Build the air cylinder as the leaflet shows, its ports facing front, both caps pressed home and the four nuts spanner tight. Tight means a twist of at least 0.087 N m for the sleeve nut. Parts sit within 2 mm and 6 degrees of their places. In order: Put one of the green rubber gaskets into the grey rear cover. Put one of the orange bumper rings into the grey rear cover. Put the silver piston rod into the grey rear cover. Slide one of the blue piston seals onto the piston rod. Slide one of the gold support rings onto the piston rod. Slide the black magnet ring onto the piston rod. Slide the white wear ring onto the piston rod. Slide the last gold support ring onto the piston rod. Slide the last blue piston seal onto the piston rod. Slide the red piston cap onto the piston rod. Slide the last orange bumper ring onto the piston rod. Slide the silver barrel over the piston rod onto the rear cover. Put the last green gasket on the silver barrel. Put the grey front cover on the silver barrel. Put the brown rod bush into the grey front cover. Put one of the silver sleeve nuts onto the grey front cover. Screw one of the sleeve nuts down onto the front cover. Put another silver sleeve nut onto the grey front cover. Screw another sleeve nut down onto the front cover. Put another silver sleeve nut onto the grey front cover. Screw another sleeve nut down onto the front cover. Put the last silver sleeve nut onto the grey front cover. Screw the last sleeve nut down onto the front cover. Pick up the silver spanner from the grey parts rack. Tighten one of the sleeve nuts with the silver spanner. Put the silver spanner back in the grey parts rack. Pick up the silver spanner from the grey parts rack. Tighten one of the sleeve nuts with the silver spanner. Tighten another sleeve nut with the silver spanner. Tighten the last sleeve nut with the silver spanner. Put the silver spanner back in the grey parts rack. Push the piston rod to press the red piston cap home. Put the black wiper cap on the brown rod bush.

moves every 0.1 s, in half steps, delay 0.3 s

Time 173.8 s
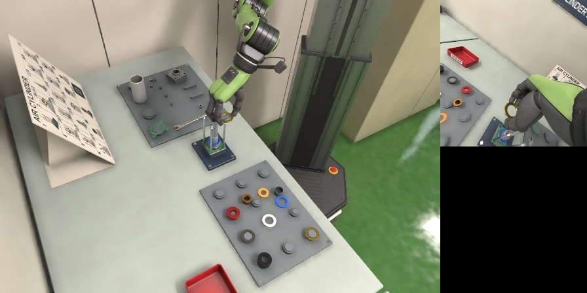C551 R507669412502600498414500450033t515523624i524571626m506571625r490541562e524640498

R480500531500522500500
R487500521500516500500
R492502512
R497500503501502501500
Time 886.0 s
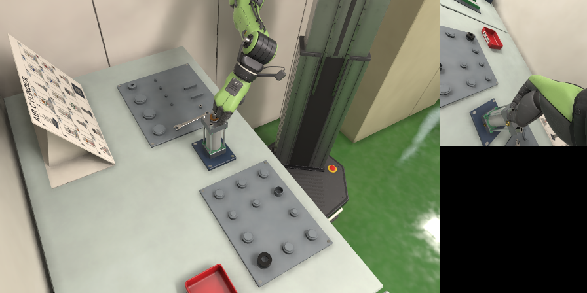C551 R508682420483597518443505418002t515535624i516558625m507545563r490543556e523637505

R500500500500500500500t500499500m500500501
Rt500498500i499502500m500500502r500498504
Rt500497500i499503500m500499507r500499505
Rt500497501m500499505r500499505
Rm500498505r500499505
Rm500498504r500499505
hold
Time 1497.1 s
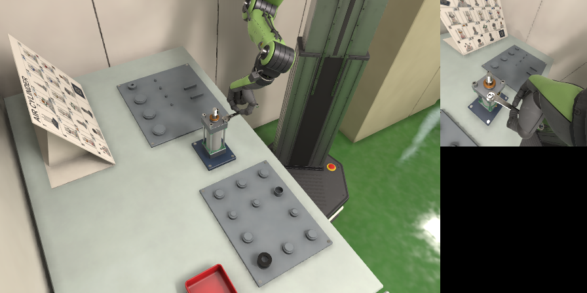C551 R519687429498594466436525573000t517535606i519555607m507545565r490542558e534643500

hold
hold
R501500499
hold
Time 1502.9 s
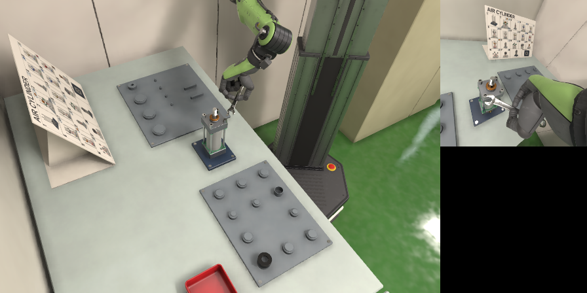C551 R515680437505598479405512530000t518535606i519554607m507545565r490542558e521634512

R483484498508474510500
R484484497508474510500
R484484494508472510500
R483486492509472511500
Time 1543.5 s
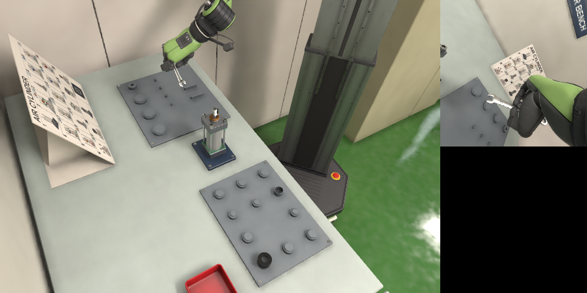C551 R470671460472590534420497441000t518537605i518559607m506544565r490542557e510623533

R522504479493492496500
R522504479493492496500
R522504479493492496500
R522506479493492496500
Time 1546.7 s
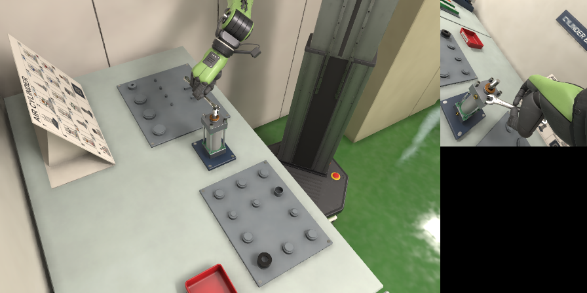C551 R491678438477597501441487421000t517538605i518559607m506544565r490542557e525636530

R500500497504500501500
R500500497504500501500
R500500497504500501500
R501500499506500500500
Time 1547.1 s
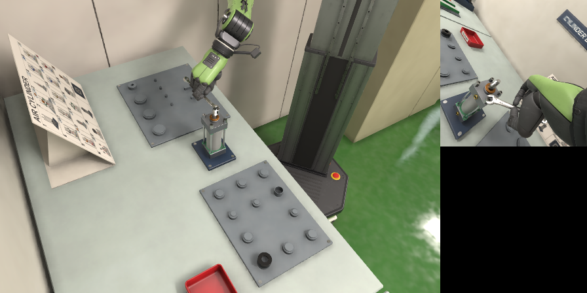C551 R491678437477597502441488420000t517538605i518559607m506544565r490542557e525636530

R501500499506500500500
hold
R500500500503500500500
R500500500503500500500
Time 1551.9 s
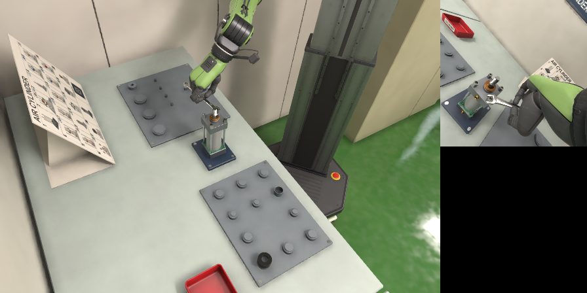C551 R492681439489599509425497434000t518540605i518561608m506544565r490542557e528639524

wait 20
R500500506503494503500
R500498503505486507500
R499496501503482508500
R499496499503482508500
R498496496503482508500t500501499
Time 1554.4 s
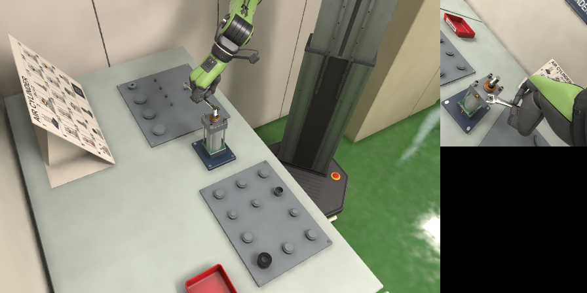C551 R492681439486599510428497430000t518539605i519561608m506544565r490542557e527639525

R498496496503484508500
R497496497500490506500
R499498499500494503500
R497498500
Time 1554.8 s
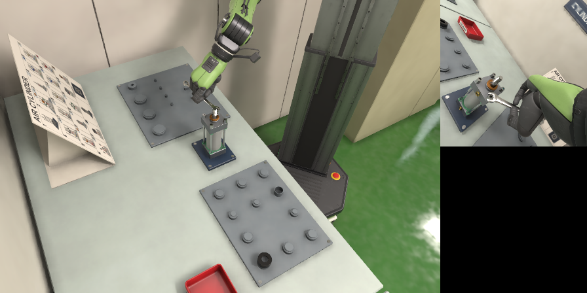C551 R491680438480597510437495423000t518538606i519559608m506544565r490542557e527639525

R496498502501500501500
R493496502
R493494502500500503500
R493494502
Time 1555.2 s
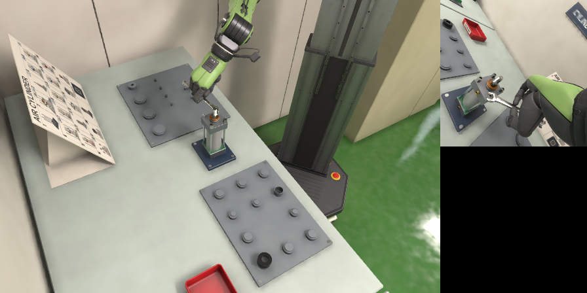C551 R490680438477597510440494420000t518538606i519559608m506544565r490542557e527638526

R493496502
R493496502501500501500
hold
R497498500t500504498
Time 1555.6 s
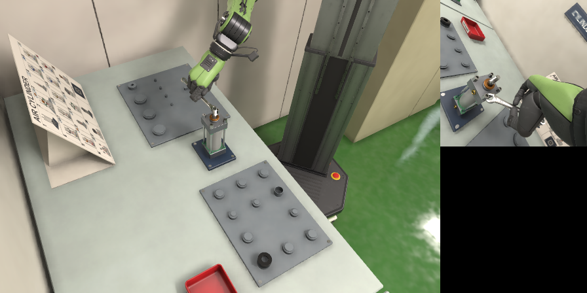C551 R488679438476597510440493420000t518538606i519559608m506544565r490542557e525637526

hold
hold
hold
R499498504499504499500
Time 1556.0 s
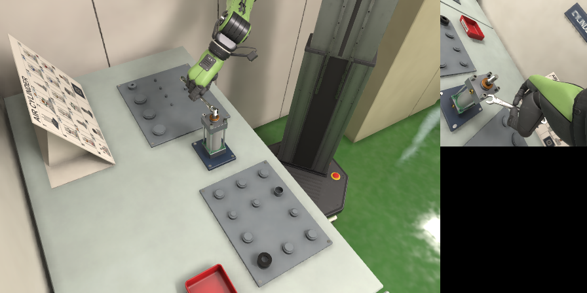C551 R488679439475596511440494420000t518538606i519559608m506544565r490542557e525637526

R499500507498512496500
R498500511495518493500
R495500514494524492500
R495500517495526490500
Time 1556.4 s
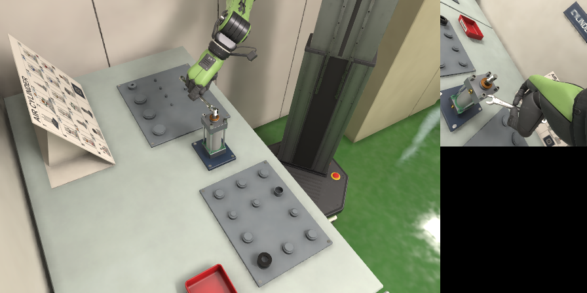C551 R488679439477597511437494423000t518538606i519559608m506544565r490542557e524637526

R495500517497528492500
R492500517495528493500
R491502519495528493500
R488504522497530495500
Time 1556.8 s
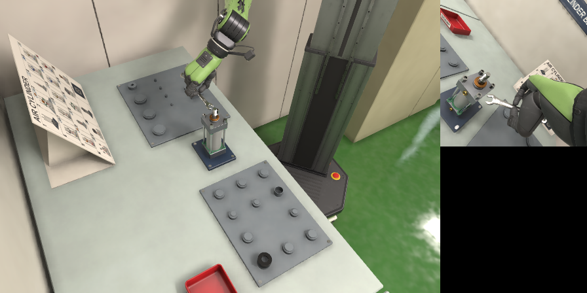C551 R487679442484598511425495434000t518538606i519559608m506544565r490542557e523636527

R486506525497530495500
R484506524498530496500t501504498i500498500
R486506525498530496500
R483510522496532496500
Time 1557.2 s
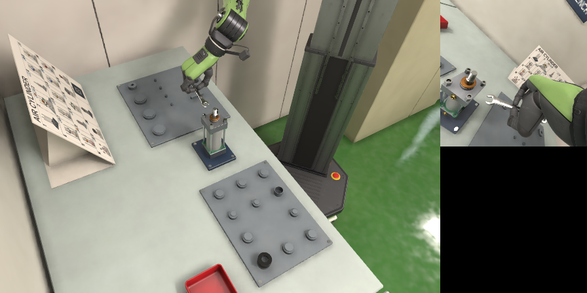C551 R485680447492599510411498454000t518538606i519559608m506544565r490542557e521635528

R480518522496532496500
R477524522496534496500
R476524521497534497500
R477524522497536497500
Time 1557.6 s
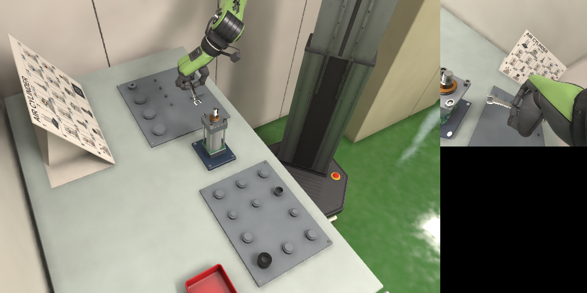C551 R482683452497600509403500475000t518538606i518559609m506544565r490542557e520634528

R480526522497536497500
R481532518494536497500
R485538514493536496500
R486542512493538496500
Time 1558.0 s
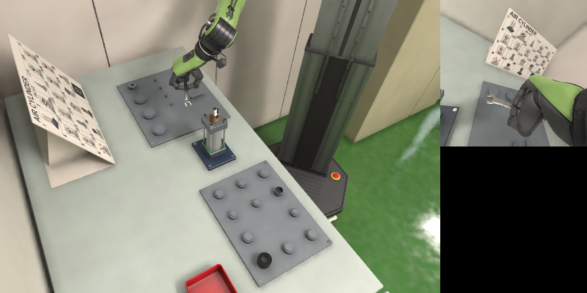C551 R477688456502600506400502501000t518538606i518559609m506544565r490542557e520634526

R488544511493538496500
R492542509493538496500
R496542507493536496500
R500538503491536498500
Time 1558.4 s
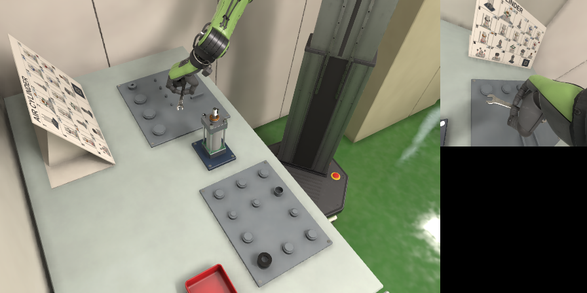C551 R474697459506600500404506527000t518538605i518559609m506544565r490542557e522637521

R504536498491536498500
R507534498491534498500
R508534497494534497500
R511532497494534497500
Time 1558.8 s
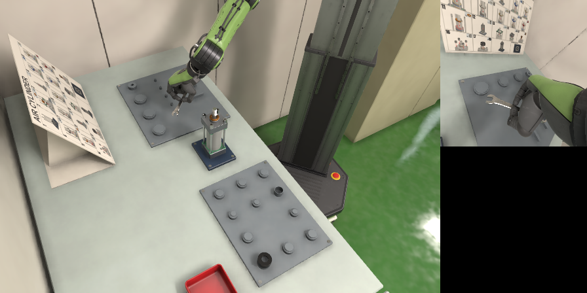C551 R474705459507599493413510548000t518538605i518559609m506544565r490542557e524639517

R514530494493534499500
R514526494494534500500
R511520491494532500500
R512518489494532500500
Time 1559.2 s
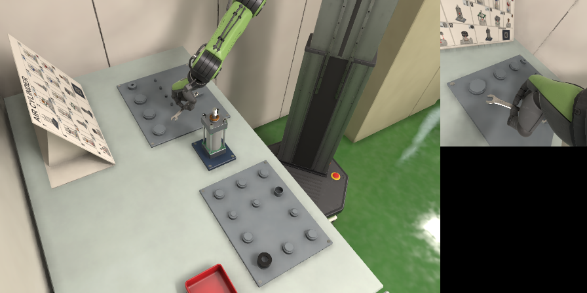C551 R477713458506599485430515570000t518538605i518559609m506544565r490542557e527642510

R514518491496530502500
R512514492496526502500
R508510494497518500500
R505504497499510501500
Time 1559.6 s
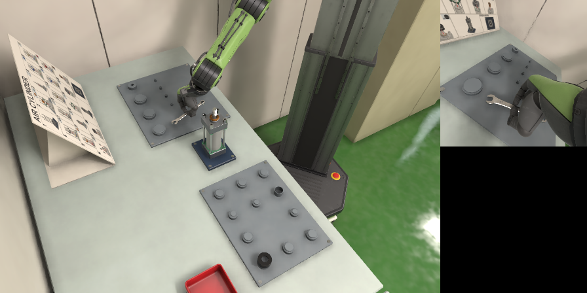C551 R479717455502598480448518583000t518538605i518559609m506544565r490542557e529643504

hold
R500500500500500500500
R500500500
hold
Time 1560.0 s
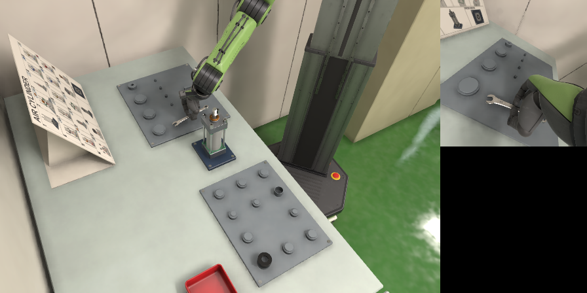C551 R480718455499598479456519588000t518538605i518559609m506544565r490542557e529643502

R500502500
R500504500500498500500
R501506499
R501510499500496497500
R500510497
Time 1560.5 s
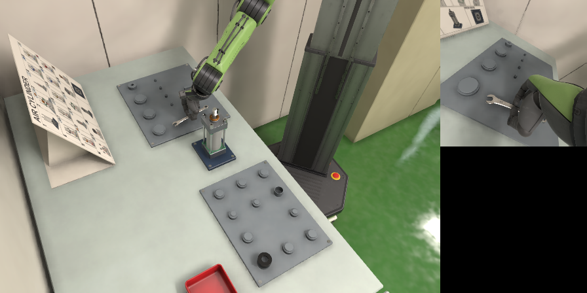C551 R480719455499598479455519587000t518538605i518559609m506544565r490542557e529643502

R500510497500496497500
R500508497
R500508500
R500504500500498500500
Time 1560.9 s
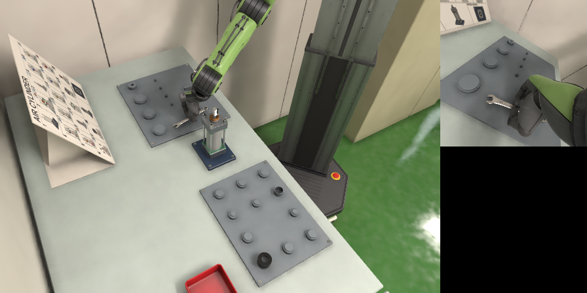C551 R480721454502598479453520586000t518538605i518559609m506544565r490542557e529643501

R501502499
hold
hold
hold
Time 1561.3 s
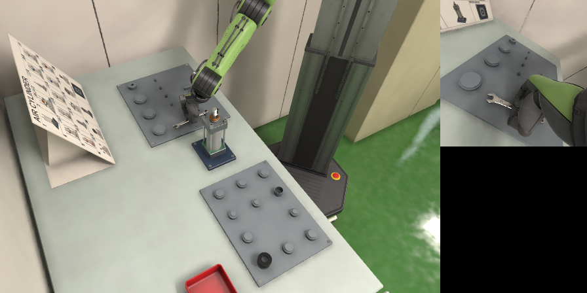C551 R480722454502598478452520586000t518538605i518559609m506544565r490542557e530643500

Rt501502499i500498499
Rt499500500i500499500
Rt500498500i500502500
Rt500497500i500503500
Rt500495501i499505500
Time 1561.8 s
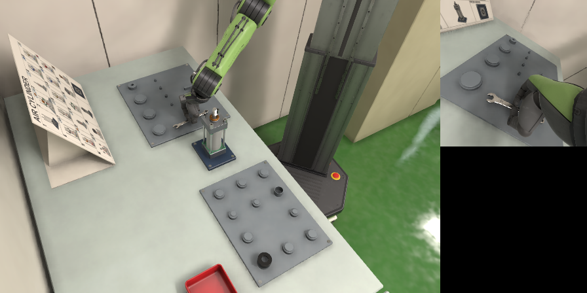C551 R480722454503598478452520586000t518538606i518559609m506544565r490542557e530643500

Rt500494500i499504499m500499505r500499504
Rt500495500m500500506r500498506
Rm500500506r500498506
Rt500498501m500500505r500499504
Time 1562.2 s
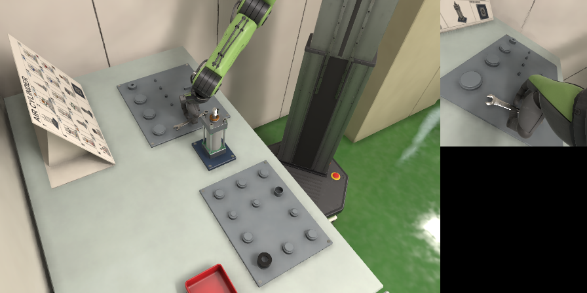C551 R480722454503598478452520586006t518533606i517564609m506544566r490542558e530643500

Rr500500503
hold
hold
R500498500
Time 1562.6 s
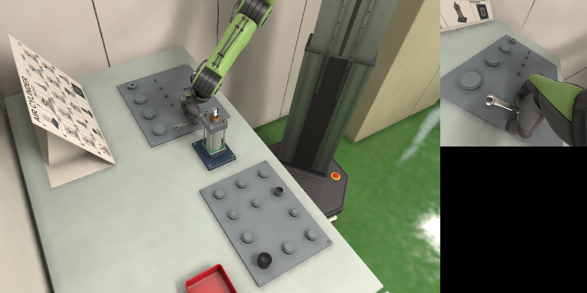C551 R480722454503598478452520586009t518530606i517565608m506543573r490540565e530643500

R500496500
R500492503
R500488503
R500484503503500500500
R500478500503500500500
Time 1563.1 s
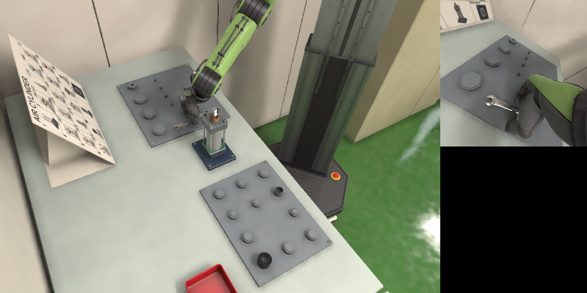C551 R480721454502598479452520586009t518530607i517565608m506543574r490540566e529643501

R499474499501500501500
R499474501503500503500
R497476503
R499480501
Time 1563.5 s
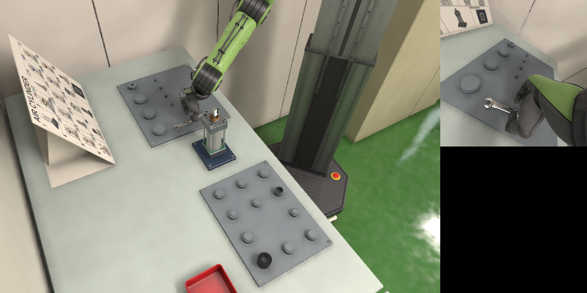C551 R480717454501598480452518586009t518530607i517565608m506543574r490540566e529643502

hold
R500496500501500499500
hold
R500500500500500500500
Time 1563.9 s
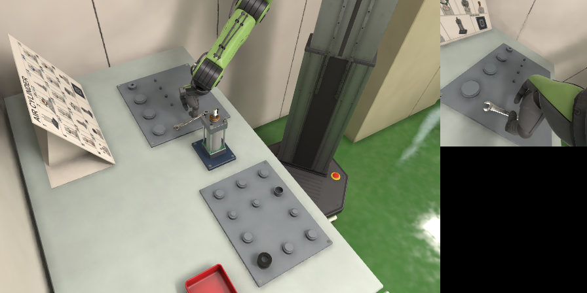C551 R479713455500598481452517586009t518530607i517565608m506543574r490540566e528643503

R499500501t500499500
R499492501503494500500
R497482503504490498500
R496472504506482500500
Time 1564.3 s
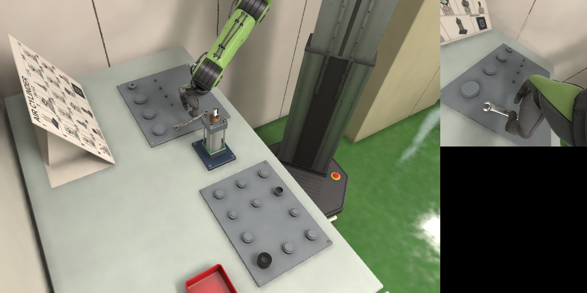C551 R479713455501598482452516586010t518530607i517565608m506543574r490540566e528643503

R496464504506476500500t500499500
R497456503507472498500
R497452500507470498500i500501500
R500450494507468498500
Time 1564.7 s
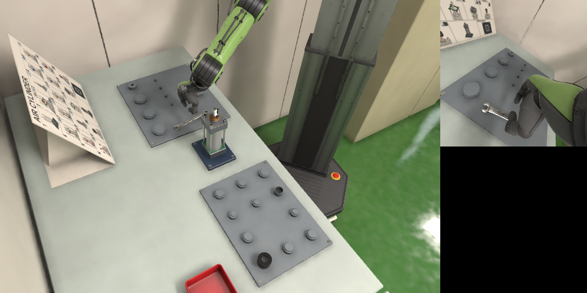C551 R479708456503599486442514580010t518529607i517565608m506543574r490540566e527642506

R501450490506468500500
R502452486506470500500
R502450486506470500500t500499500
R505450486504468501500
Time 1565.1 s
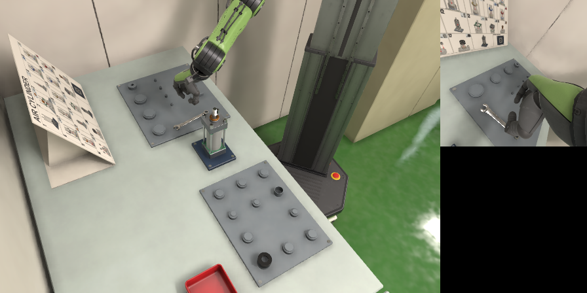C551 R478697455507599491425511566011t518528607i517566608m506543574r490540566e524640511

R508452485504468501500i500501500
R512454481503468500500
R514456478501468501500t500499500
R517458475500468500500
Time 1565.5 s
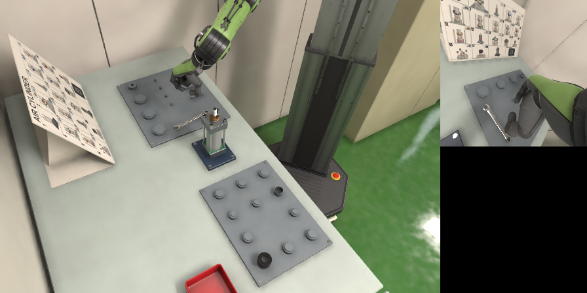C551 R479687453508600496412509547012t518527607i517566608m506543574r490540566e522639513

R521460471499468501500i500501500
R521460465497468500500
R523460462496468502500
R523462462496470502500
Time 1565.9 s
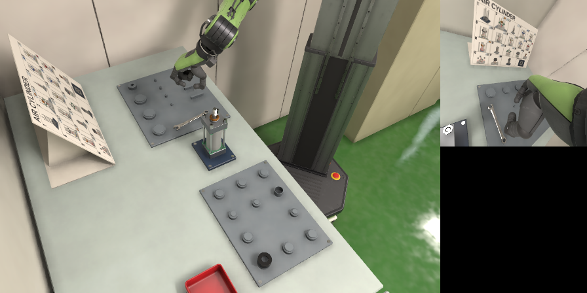C551 R483678448508600499404508526014t518527607i517567608m506543574r490540566e521638514

R524464465496468502500t500499500
R525468466497468503500
R527472467499468501500t499499500
R526476465499468501500
